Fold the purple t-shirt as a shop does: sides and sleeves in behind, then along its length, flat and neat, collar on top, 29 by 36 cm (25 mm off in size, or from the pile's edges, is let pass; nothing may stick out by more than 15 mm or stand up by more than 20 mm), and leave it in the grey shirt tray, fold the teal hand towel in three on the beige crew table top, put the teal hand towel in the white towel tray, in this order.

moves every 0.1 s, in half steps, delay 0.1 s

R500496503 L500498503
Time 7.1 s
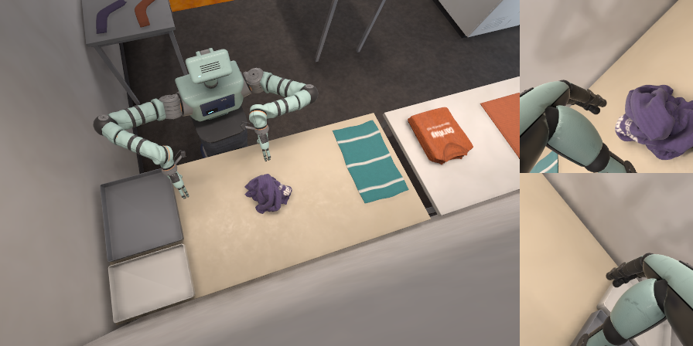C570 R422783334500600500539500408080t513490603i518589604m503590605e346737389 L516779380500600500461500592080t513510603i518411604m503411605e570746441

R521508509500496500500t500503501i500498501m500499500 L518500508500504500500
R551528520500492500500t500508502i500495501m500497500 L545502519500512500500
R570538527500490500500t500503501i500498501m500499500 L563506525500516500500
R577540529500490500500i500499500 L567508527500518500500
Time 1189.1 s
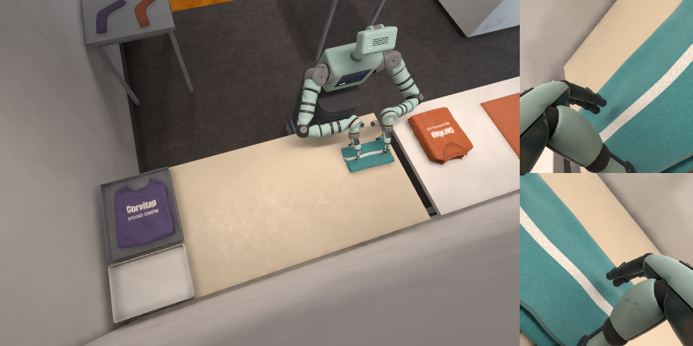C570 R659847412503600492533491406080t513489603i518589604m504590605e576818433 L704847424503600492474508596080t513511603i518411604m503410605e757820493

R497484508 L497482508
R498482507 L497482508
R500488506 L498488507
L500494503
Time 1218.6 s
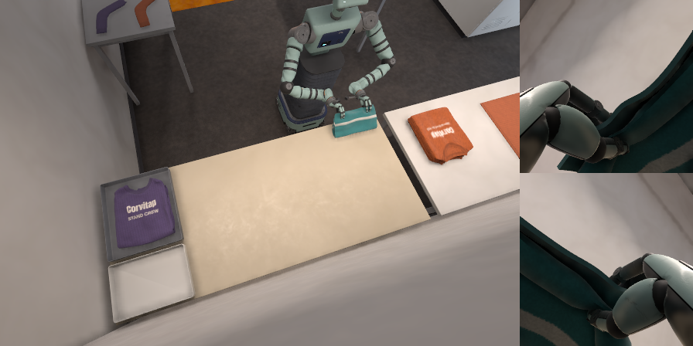C570 R643835465527540413512408462011t514529603i518553605m503552604e556821513 L687835479527540412488592538007t513476606i520457606m503456605e732824570

hold
R500496503500500500500
R500494503
hold
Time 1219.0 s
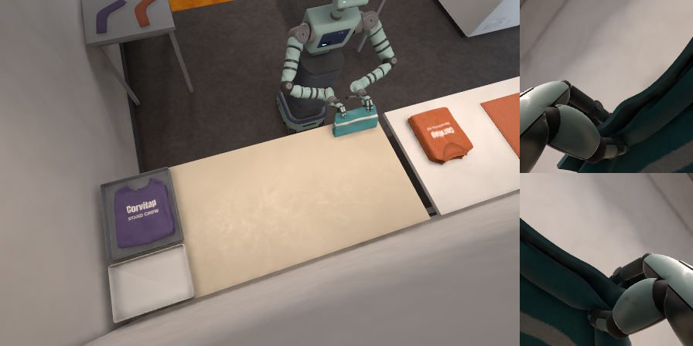C570 R644834465527541413512409461011t514529603i518553605m503552604e556820512 L687834478527541413488591539006t513476606i520457606m503456605e732823570

hold
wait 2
R498496501 L501494502
R498494501e500506494 Le505502493
Re498516489 L500494503e507512489
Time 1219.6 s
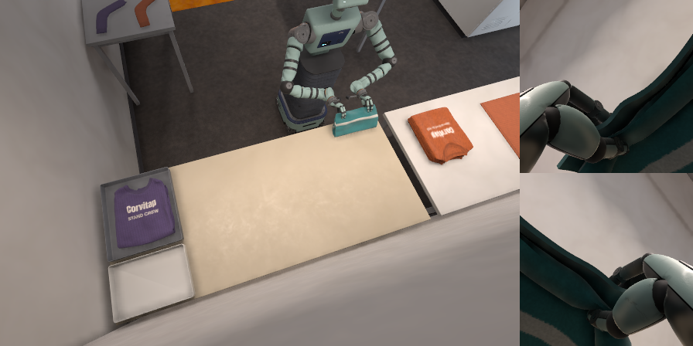C570 R644834465527541413512409461011t514529603i518553605m503552604e556820512 L688834478527541413488591539006t513476606i520457606m503456605e733823569

Re497522484 L498494501e510522487
R500494500e497526481 Le511528485
Re497530481 Le513532484
Re497534479 Le513534484
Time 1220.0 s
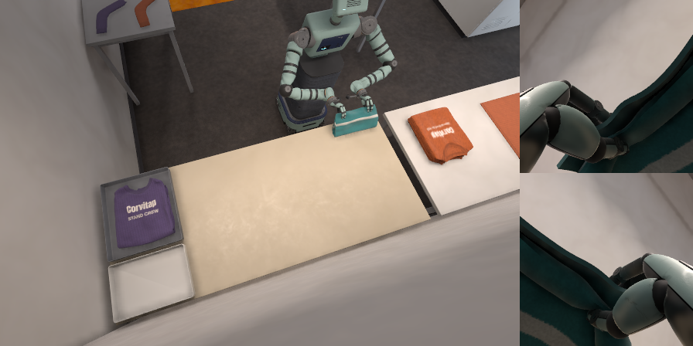C570 R644834465527541413512409461011t514529603i518553605m503552604e555826508 L687834478526541413488591539006t513476606i520457606m503456605e736829567

R498494504e497534479 Le511536482
Re500534479 L500496503e510534481
R498496501e502532480 Le508532482
Re503528485 L498496501e507528484
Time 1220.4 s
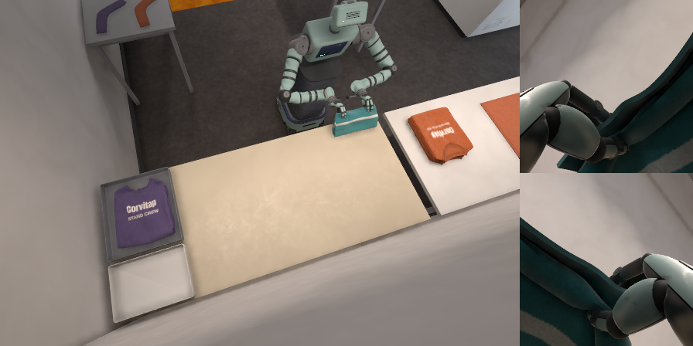C570 R644834465527541413512409461011t514529603i518553605m503552604e554834504 L688834478527541413488591539006t513476606i520457606m503456605e739837563

R500498503e502522487 L498498501e504522486
Re503512492 L500498503e501514492
hold
R498496501
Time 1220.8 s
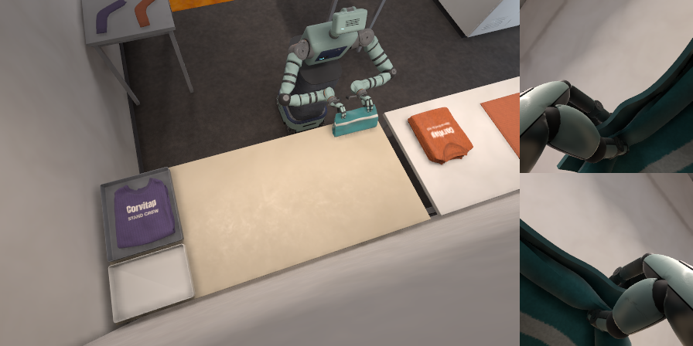C570 R644834465527541413512409461011t514529603i518553605m503552604e554837502 L688834478527541413488591539006t513476606i520457606m503456605e739841561

hold
hold
hold
hold
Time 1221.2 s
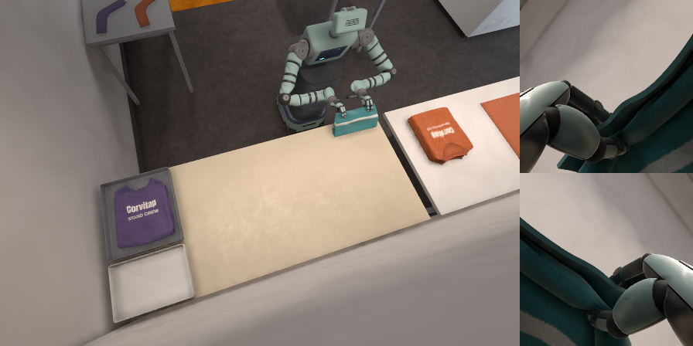C570 R644834465527541413512409461011t514529603i518553605m503552604e554837502 L688834478527541413488591539006t513476606i520457606m503456605e739841562

hold
hold
R502484493503500500500 L502484493503498500500
R504470483504498502500 L503470485504498502500
R506466479504498502500 L503466482504498502500
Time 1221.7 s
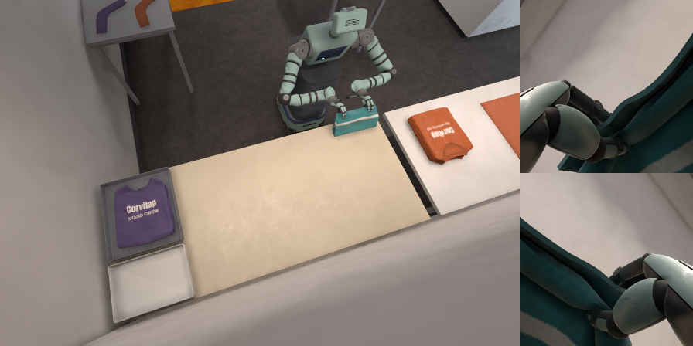C570 R644830462528543414513410459011t514529603i518553605m503552604e554835501 L688830476527543414487590541006t513476606i520457606m503457605e739839560

R505466478504498502500 L504466480506498500500
R505466478504498502500 L504466480506500500500e500474482
R505466475504498502500 L504466480504500502500e500474482
R505468475504498502500 L506466479504498502500e497478481
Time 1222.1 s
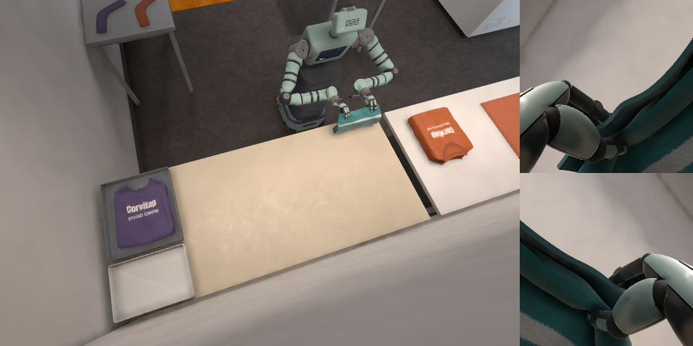C570 R646824457528546416515411457011t514529603i518553605m503552604e555829499 L689824472527546415486589543006t513476606i520457606m503457605e738835556

R506468474504498502500 L503468476504498502500e494478481
R505468472503498500500 L503468476
R504468471503496500500e499464490 L505468475503500500500
R502468469e499464490 L503468473
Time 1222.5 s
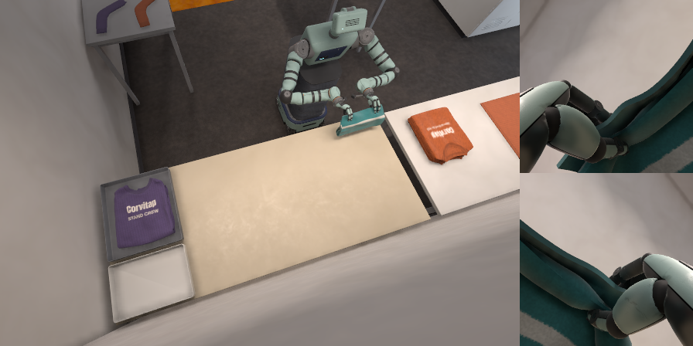C570 R647817449530548417516412455011t514529603i518553605m503552604e555822496 L690817465528548417485588546006t513476606i520457606m503457605e737830552

R503466466501498502500e502468493 L502466472501498502500
R504466465501498502500e503470495 L502468469501498502500
R501468465502496499500e503472495 L501468467503500500500
R501472465502496499500e503474495 L501470467
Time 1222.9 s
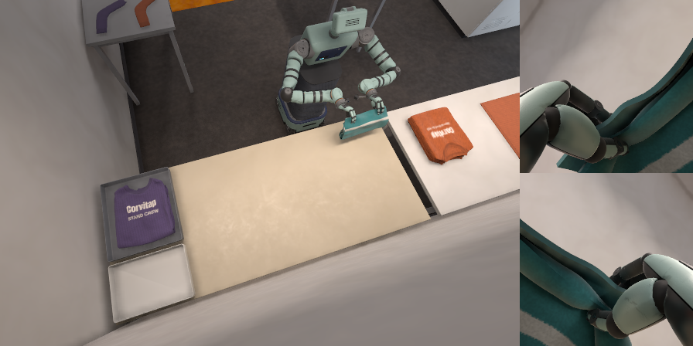C570 R648811441531549419517413454011t514529603i518553605m503552604e556815495 L691811457528550418484587547006t513476606i520457606m503457605e735825548

R504472462501498502500 L503474466
R503476461501498502500 L503478466501498502500
R504482462503496500500 L503480466
R503484461 L503484466
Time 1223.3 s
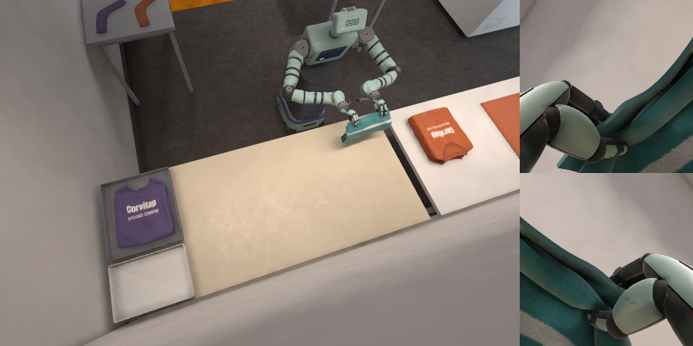C570 R649807432532551420519414453011t514529603i518553605m503552604e557811494 L692807449529550419483586547006t513476606i520457606m503457605e732821544

R503488461500498500500 L504488465503500500500
R504488462500498500500e516486494 L503490463e482478482
R505488459501498502500e519484494 L503490463500498500500e480478480
R505488459e522488495 L503488463500498500500
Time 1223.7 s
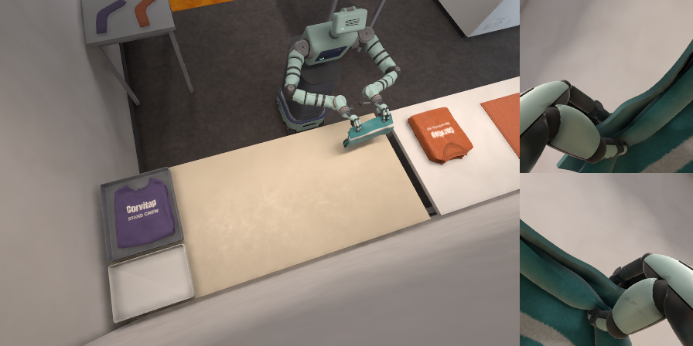C570 R650805423533551421520414453011t514529603i518553605m503552604e560808493 L693805441530551419483586548006t513476606i520457605m503457605e728816540

R503490458500498500500e525490495 L503488461
R505490456500496500500 L503490461501500502500
R505490456 L503492461
R504492455501498502500 L503492461500498500500
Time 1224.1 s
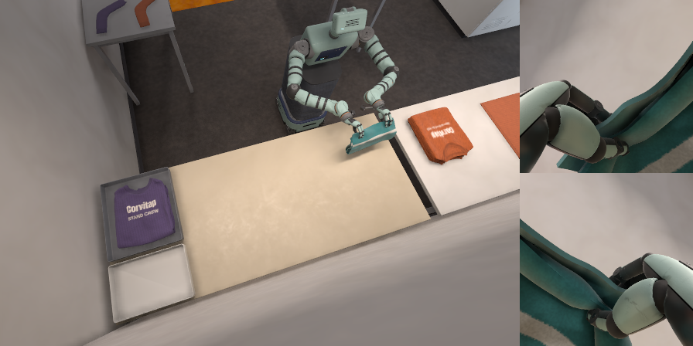C570 R652804412534552422521414453011t514529603i518553605m503552604e565805492 L693804431530552420482585549006t513476606i520457605m503457605e723813536

R505494454 L505492459503498500500
R505492454 L505492456
R505494454502498499500 L504494455
R507494452 L502496456500498500500
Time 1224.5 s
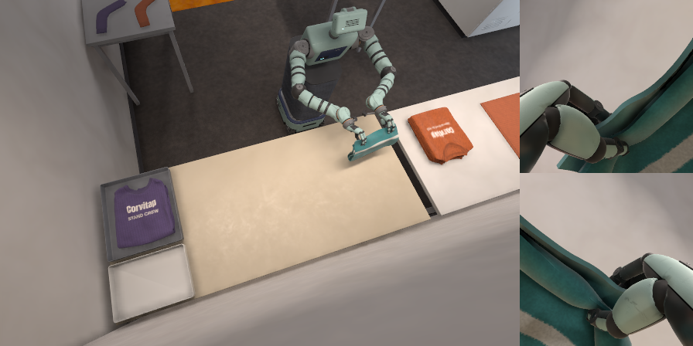C570 R653803401536553423522415452011t514529603i518553605m503552604e573804492 L695803420530553421481585550006t513476606i520457605m503457605e714809532

R505494456501498502500 L503494461
R503494476 L502494477
R500496497
hold
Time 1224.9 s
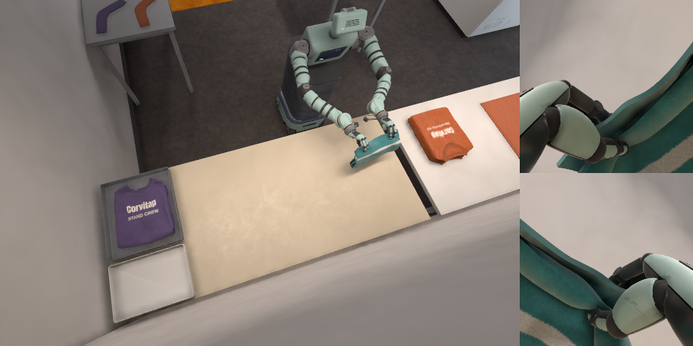C570 R654803394536554424523416451011t514529603i518553605m503552604e581803492 L695803414531553421481585550006t513476606i520457605m503457605e707807529

hold
hold
hold
L500498506
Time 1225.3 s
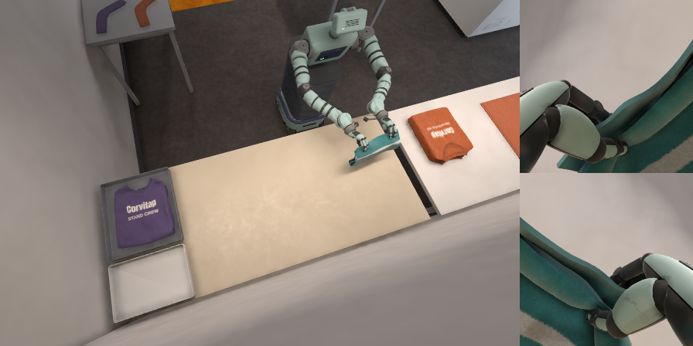C570 R654803394536554424523416451011t514529603i518553605m503552604e581803492 L695803414531553421481585549006t513476606i520457605m503457605e707807529

R500496506 L501498507501500502500
hold
hold
R500496506
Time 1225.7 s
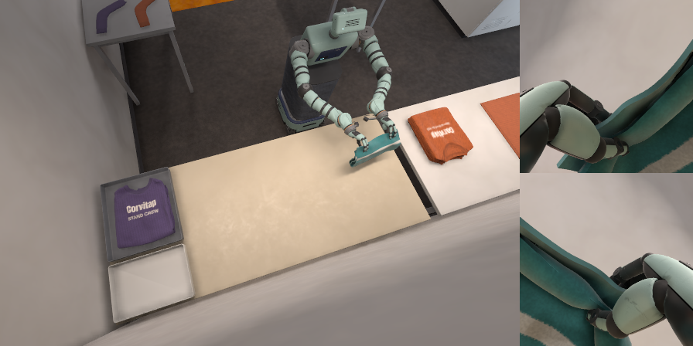C570 R654803394536554424523416451011t514529603i518553605m503552604e580803492 L695803414531554421480584550006t513476606i520457605m503457605e708807529

hold
hold
hold
hold
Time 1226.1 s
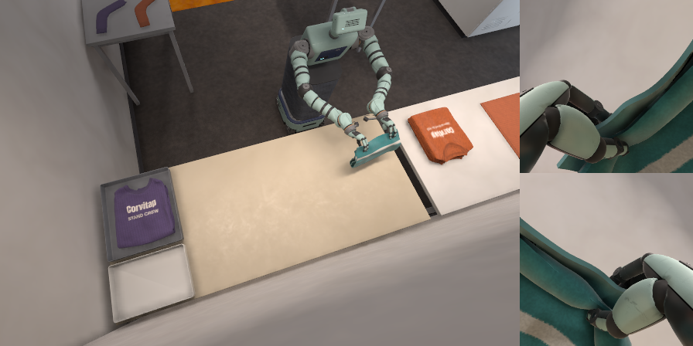C570 R654803394536554424523416451011t514529603i518553605m503552604e580803492 L695803414531554421480584550006t513476606i520457605m503457605e708807529

hold
hold
hold
hold
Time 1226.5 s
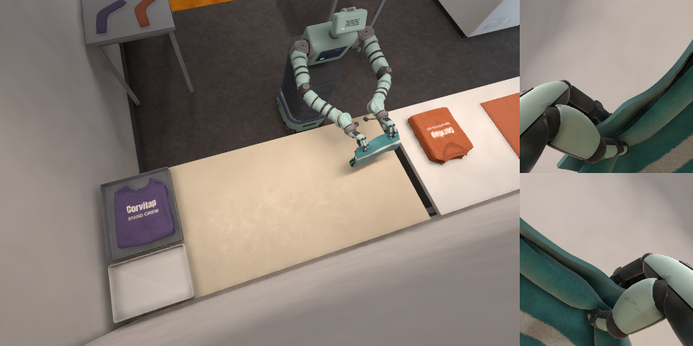C570 R654803394536554424523416451011t514529603i518553605m503552604e580803492 L695803414531554421480584550006t513476606i520457605m503457605e708807529

hold
hold
hold
hold
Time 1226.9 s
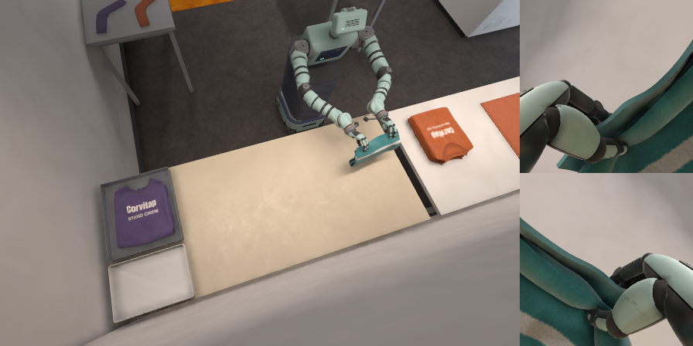C570 R654803394536554424523416451011t514529603i518553605m503552604e580803492 L695803414531554421480584550006t513476606i520457605m503457605e708807529

hold
hold
hold
hold
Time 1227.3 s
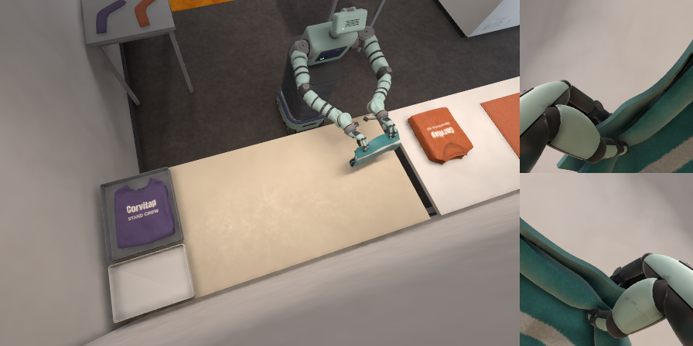C570 R654803394536554424523416451011t514529603i518553605m503552604e580803492 L695803414531554421480584550006t513476606i520457605m503457605e708807529

hold
hold
hold
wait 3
B501497500
